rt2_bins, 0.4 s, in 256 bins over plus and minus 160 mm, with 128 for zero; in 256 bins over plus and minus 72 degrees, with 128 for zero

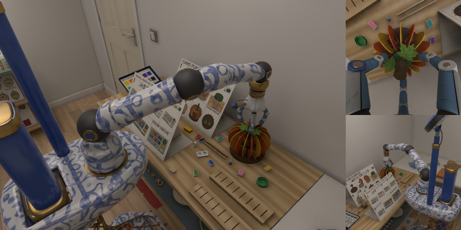R 645 -203 166, 0 0 -100, 81 59 0, 76, tips 0 -46 146, 40 23 147, -40 23 146. Base. Camera -58 -645 821, 45 66 -60, 80 -60 -6

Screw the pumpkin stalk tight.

0 128 126 137 128 128 149 117 128 128 128 128 128 128 128 128 128 128 128 128
